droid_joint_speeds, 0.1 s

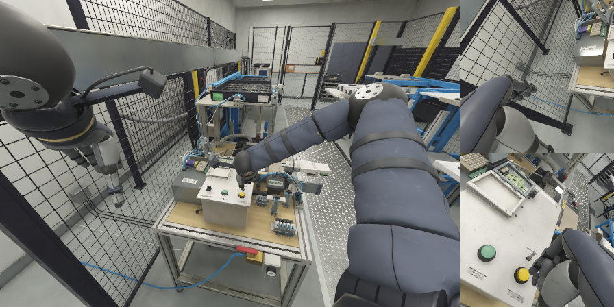R joints -46 132 23 113 63 -59 113, 532 -371 908, 1 -1 -100, 72 -69 1, 0, tips 21 44 80, 17 48 124, 6 44 74, -10 40 66, -22 38 60. L joints 115 18 -72 107 83 -107 86, 441 -2 1179, 0 0 -100, -100 0 0, 96, tips 15 12 123, 21 -106 124, 4 -106 125, -13 -107 122, -28 -104 102. Torso joints 641. Camera 126 -49 1377, 72 -47 -51, -54 -84 0

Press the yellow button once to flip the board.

[-0.01, 0.01, 0.01, 0.00, 0.00, 0.00, 0.01, 1.00, 0.000, 0.000, 0.000, 0.000, 0.000, 0.000, 0.000, 0.000, 0.000, 0.000, 0.000, 0.000, 0.000, 0.000, 0.000, 0.00, 0.00, 0.00, 0.01, 0.00, 0.00, 0.00, 0.00, 0.000, 0.000, 0.000, 0.000, 0.000, 0.000, 0.000, 0.000, 0.000, 0.000, 0.000, 0.000, 0.000, 0.000, 0.000, 0.000]
